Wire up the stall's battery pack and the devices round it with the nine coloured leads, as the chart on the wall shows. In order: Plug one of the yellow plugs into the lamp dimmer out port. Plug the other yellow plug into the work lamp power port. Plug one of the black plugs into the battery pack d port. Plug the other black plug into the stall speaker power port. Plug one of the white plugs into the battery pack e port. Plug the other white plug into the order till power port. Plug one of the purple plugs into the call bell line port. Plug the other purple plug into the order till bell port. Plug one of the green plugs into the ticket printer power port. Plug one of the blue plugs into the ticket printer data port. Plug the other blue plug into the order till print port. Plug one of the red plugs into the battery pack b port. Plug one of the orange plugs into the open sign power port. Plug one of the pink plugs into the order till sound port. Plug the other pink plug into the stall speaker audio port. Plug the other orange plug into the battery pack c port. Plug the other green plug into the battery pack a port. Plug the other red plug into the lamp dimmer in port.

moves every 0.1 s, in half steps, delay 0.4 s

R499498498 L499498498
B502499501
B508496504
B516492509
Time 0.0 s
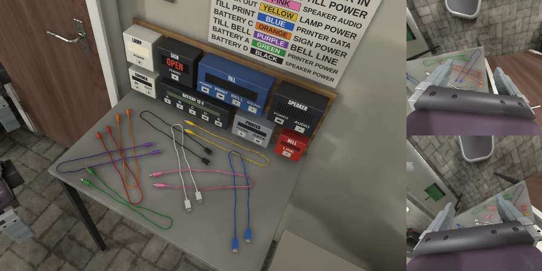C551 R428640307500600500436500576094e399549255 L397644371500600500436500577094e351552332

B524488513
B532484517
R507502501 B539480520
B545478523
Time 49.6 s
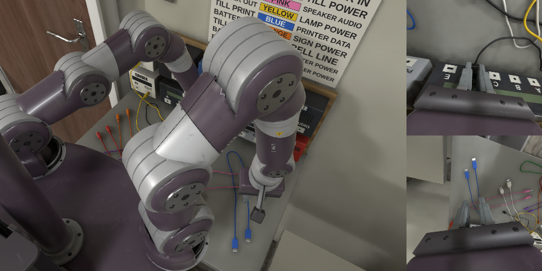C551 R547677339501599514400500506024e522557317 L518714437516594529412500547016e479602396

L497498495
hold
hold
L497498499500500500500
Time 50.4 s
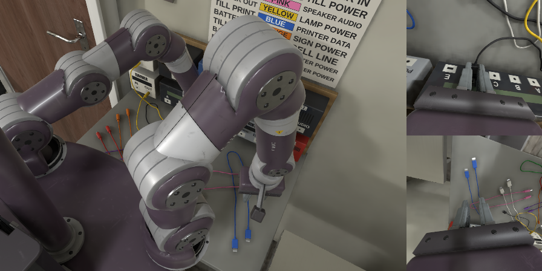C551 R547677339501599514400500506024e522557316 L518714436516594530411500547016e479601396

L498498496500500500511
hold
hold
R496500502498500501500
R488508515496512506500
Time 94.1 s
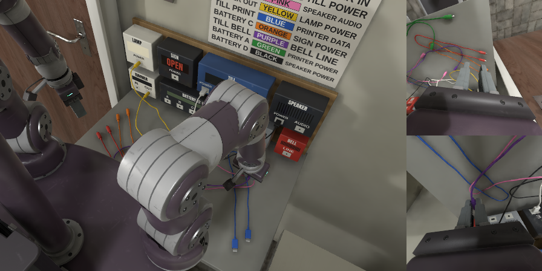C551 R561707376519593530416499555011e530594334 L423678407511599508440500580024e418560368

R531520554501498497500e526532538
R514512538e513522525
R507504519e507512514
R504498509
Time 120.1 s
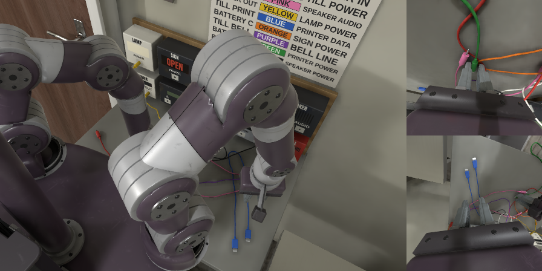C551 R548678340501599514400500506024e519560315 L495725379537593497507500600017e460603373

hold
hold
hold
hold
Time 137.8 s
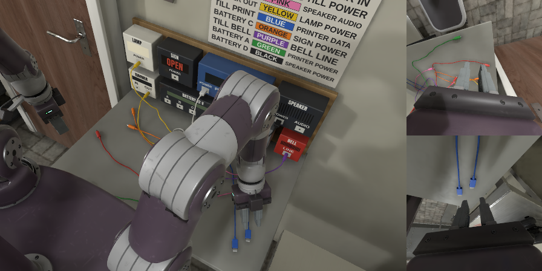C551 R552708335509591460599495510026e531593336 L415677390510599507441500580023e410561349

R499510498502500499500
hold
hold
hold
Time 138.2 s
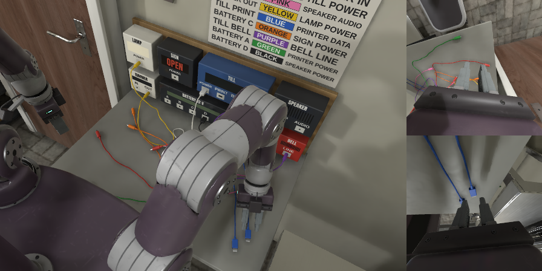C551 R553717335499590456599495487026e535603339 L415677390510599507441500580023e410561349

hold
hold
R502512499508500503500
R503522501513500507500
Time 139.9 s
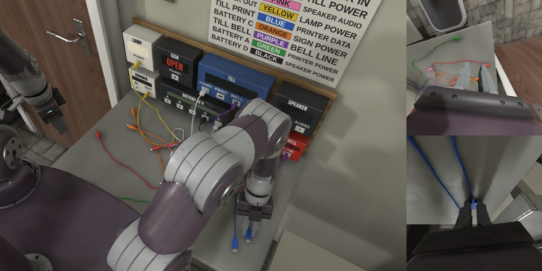C551 R553725335496593462599499487016e538608338 L415677390510599507441500580023e410561349

R502444499503496501500
R508426503508484503500
R515422504512470505500
R519438506515456508500
R521460512519448511500
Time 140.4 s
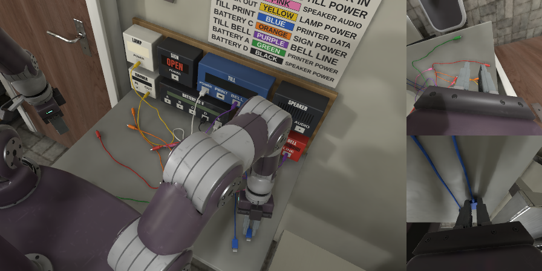C551 R554719336497593463599499489016e537602336 L415677390510599507441500580023e410561349

R524474517518444509500
R523478520517444507500
R521480523518444504500
R517482525517444503500
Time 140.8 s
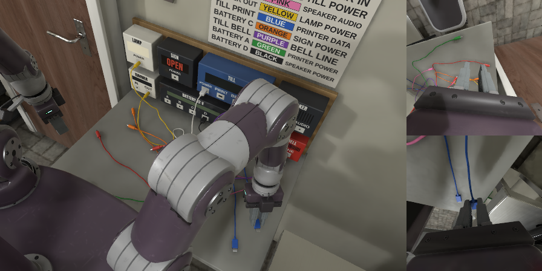C551 R557707338501597474598504520016e535589330 L415677390510599507441500580023e410561349

R517484529516442501500
R514488533515442499500
R512492537513442495500
R506498539511442495500
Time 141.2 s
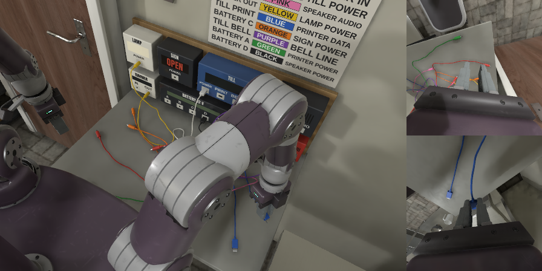C551 R562703343505599489581502559016e535584327 L415677390510599507441500580023e410561349

R501502542511442495500
R500504545510440493500
R498508546509442491500
R495512547509442491500
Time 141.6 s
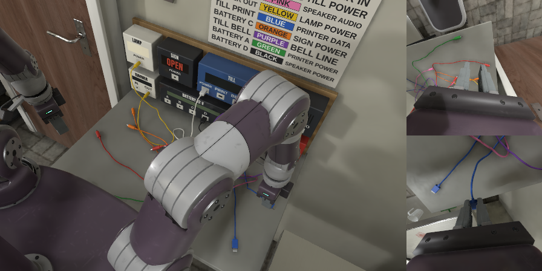C551 R565701351510600501547494588016e535583327 L415677390510599507441500580023e410561349

R494516550506442490500
R491518554505444488500
R489520557504444487500
R483518560505444484500
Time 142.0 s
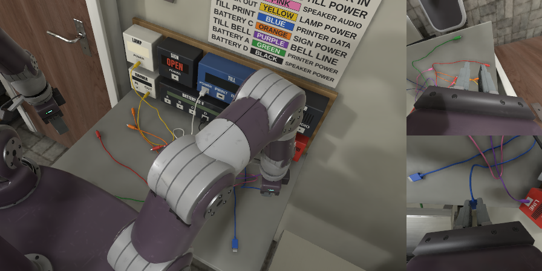C551 R565703362512598513504487599016e535585331 L415677390510599507441500580023e410561349

R479516560505444484500
R476512564503444483500
R476510568502444481500
R481510570502446481500
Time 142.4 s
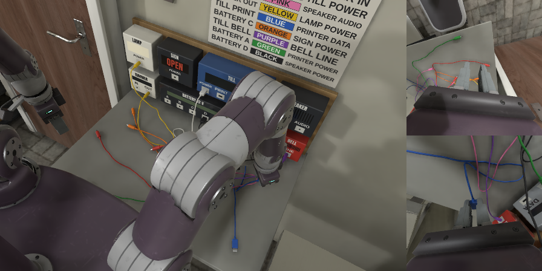C551 R562708374515597522461486591016e533591336 L415677390510599507441500580023e410561349

R492508578502448481500
R504506583502456481500
R512506572501472488500
R514506558
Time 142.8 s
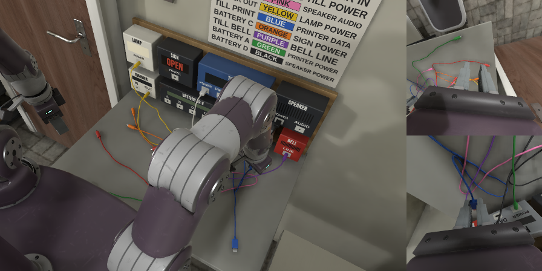C551 R558711389517594529425493566016e528598341 L415677390510599507441500580023e410561349

R510502538502498499500
R507500519
R504498509
R502500504
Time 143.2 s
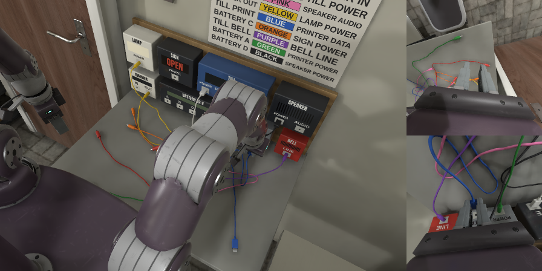C551 R560713405518593533412500548016e528606347 L415677390510599507441500580023e410561349

hold
hold
hold
R500498500
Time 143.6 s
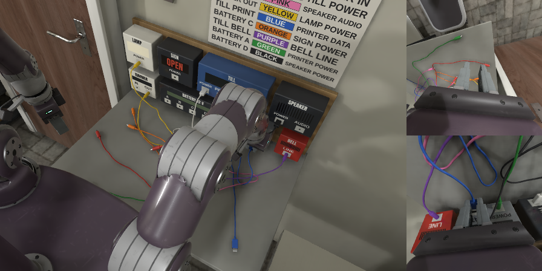C551 R561714408518592534412500548016e528608348 L415677390510599507441500580023e410561348

hold
hold
hold
hold
hold
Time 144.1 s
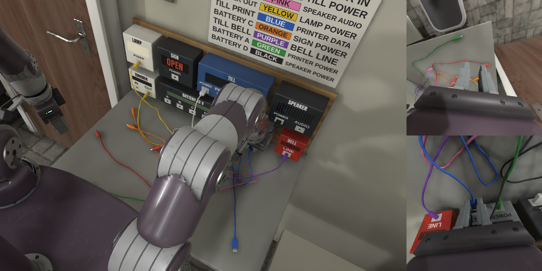C551 R561714408518592534412500548016e528608348 L415677390510599507441500580023e410561349

R498498496
hold
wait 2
R502498499
R506498499500498500500
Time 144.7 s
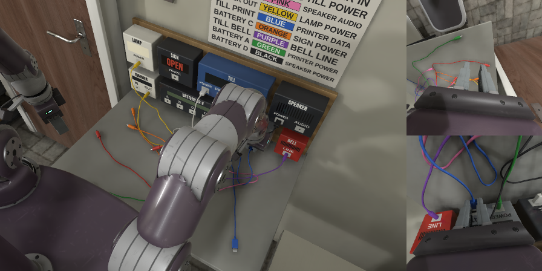C551 R561714408518592534412500548016e528608348 L415677390510599507441500580023e410561349

R509498500
R510498502498498501500
R508498503
R506498508
R504498509
R504498509
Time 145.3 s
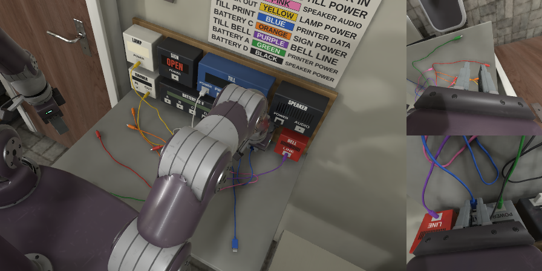C551 R563714408518593534412500547016e529609348 L415677390510599507441500580023e410561349

R507498510
R509498513
R510500515
R511500517
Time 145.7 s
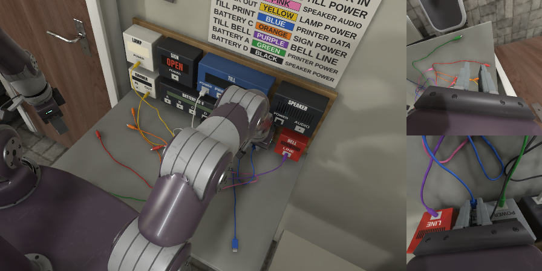C551 R564714409517593533412500547016e530610349 L415677390510599507441500580023e410561349

R508500516
hold
hold
R504498509
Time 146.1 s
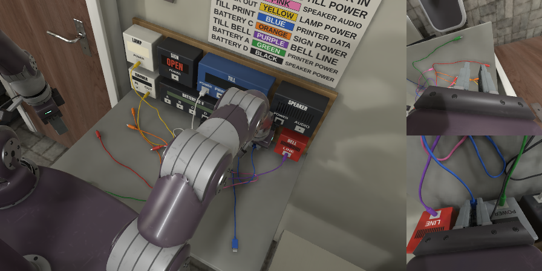C551 R565714411517593533412500547016e530612349 L414677389510599507441500580023e410561349

R503498505
R500498500
R499498498
hold
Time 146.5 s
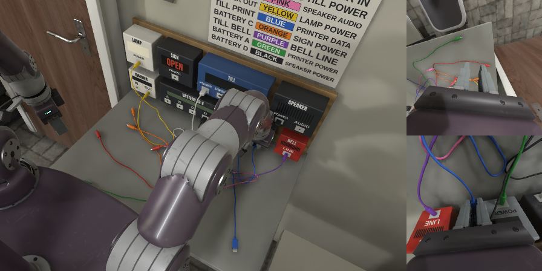C551 R565714411517593533412500547016e530612349 L414677389510599507441500580023e410561349

hold
R497498499498500501515
R497498499498500501511
R498496496
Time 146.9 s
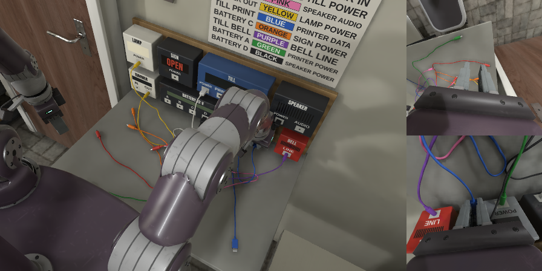C551 R565714411518593533412500547016e530611349 L415677390510599507441500580023e410561349

R492478484
R483458466
R472454440499506498500
R466464419497516499500
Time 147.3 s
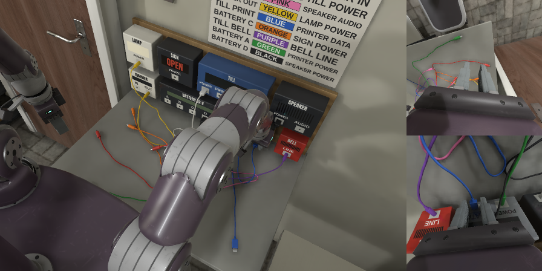C551 R564714411518593533412500547027e530611349 L415677390510599507441500580023e410561349

R471476425498530501500
R485488443497540499500
R495492451496546497500
R495492446495554498500
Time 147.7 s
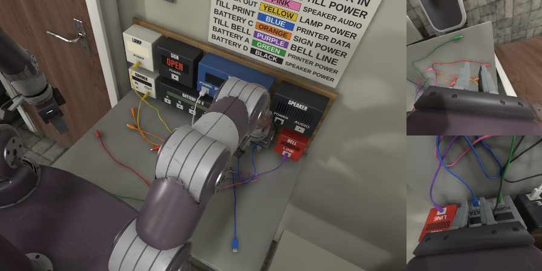C551 R560706401520592533414501550027e526597343 L415677390510599507441500580023e410561349

R493492441495560498500
R494492438496562497500
R494492438496562497500
R491492437495562498500
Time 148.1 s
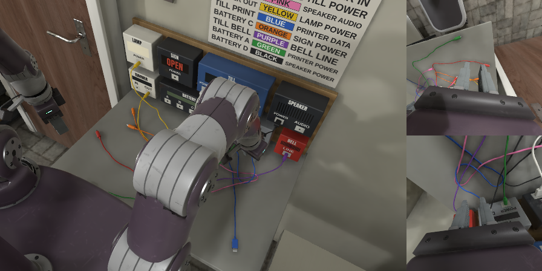C551 R558703389529593524433502574027e519597335 L415677390510599507441500580023e410561349

R488496437496562500500
R486498437496562500500
R486500440494562501500
R486502442494562501500
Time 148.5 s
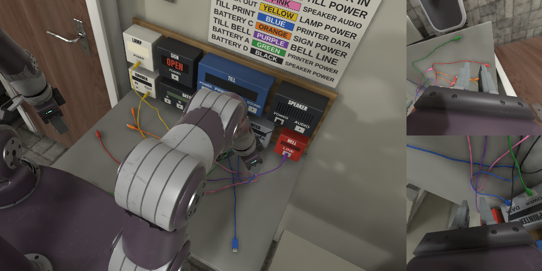C551 R556702376537593506473505596027e514597331 L415677390510599507441500580023e410561349

R488504441496562500500
R486506440496562502500
R486506440495560503500
R486506440495560503500e522494504 Le499500498
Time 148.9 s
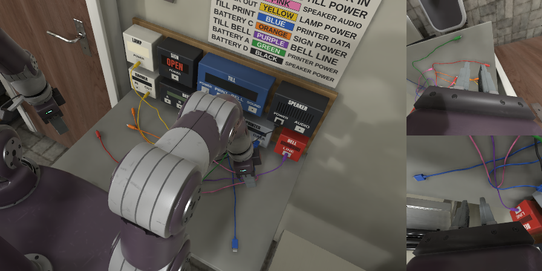C551 R554702364535593486518508598027e514597330 L415677390510599507441500580023e410561349

R485506443497562504500e530484510 Le498500496
R485508443497562504500e531488504 Le498500496
R485510443497560504500e533492499 Le498500496
R484510445497560504500e531498491
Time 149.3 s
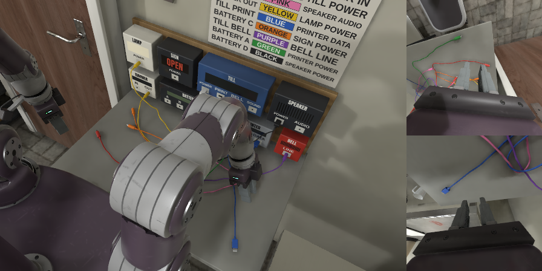C551 R551703351524592469560511579027e517597330 L415677390510599507441500580023e410561349

R483514448499560503500e528506484
R482522451499558503500e529512481
R483530457499548503500e529518486
R486538471499530503500
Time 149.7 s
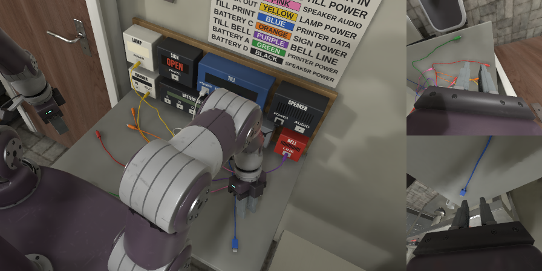C551 R548705339505592461589514543027e524595329 L415677390510599507441500580023e410561348

R488538486500514500500
R493526495
R497510499
hold
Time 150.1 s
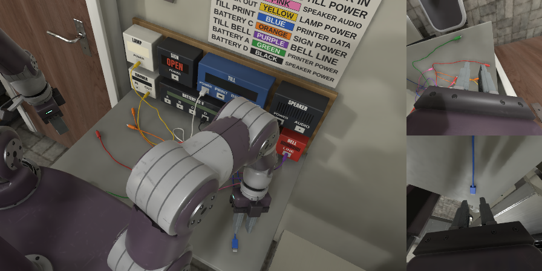C551 R544711329487592462599516506027e530599326 L415677390510599507441500580023e410561348

R499500498
hold
hold
hold
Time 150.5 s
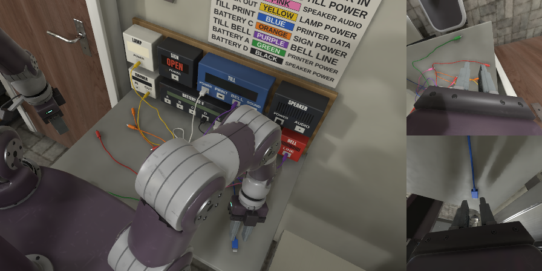C551 R543716328486592462599516502027e530601327 L415677390510599507441500580023e410561348

R497506499499508489500
R496514497499514480500
R496520497499512480500
R496522497501508484500
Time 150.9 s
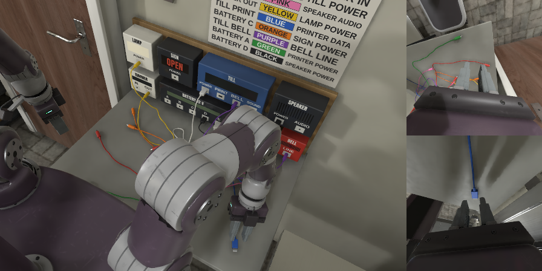C551 R543716328486592462599516502027e530602327 L415677390510599507441500580023e410561348

R497520499500506491500
R500516500
R499514498
R499510498
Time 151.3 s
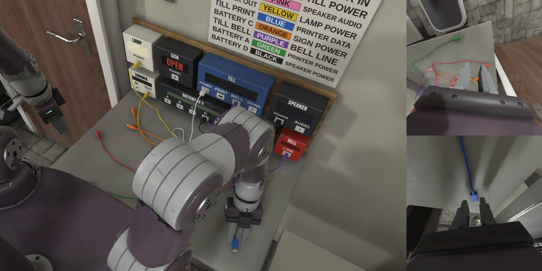C551 R543721328495593463600502493027e527604328 L415677390510599507441500580023e410561348

R499508498
R499508498500500500473
hold
R500502500
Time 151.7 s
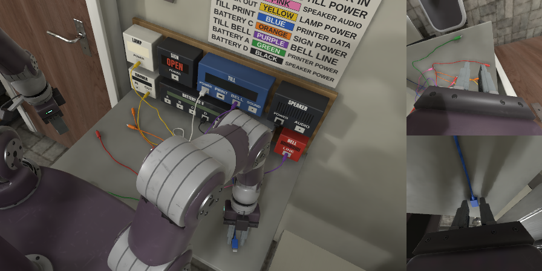C551 R543724328496593462600501492027e528607329 L415677390510599507441500580023e410561348

hold
hold
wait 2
R501472497
R501442497502496499500
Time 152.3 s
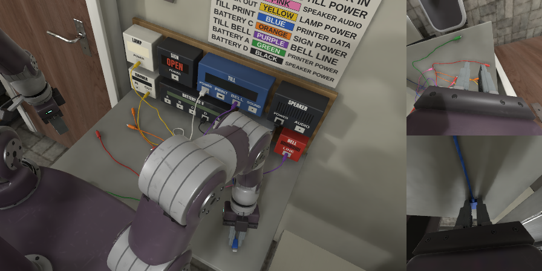C551 R543725328496592462600501492016e528608329 L415677390510599507441500580023e410561348

R507426505500480500500
R513426518498462501500
R520442526498448501500
R523460529500442500500
R525468532500438500500
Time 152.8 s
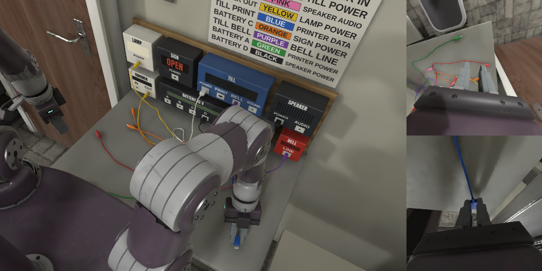C551 R544715329499593463600501499016e525599327 L415677390510599507441500580023e410561348

R525470532499438498500
R524472535499438498500
R524472535500438500500
R522472534500438500500
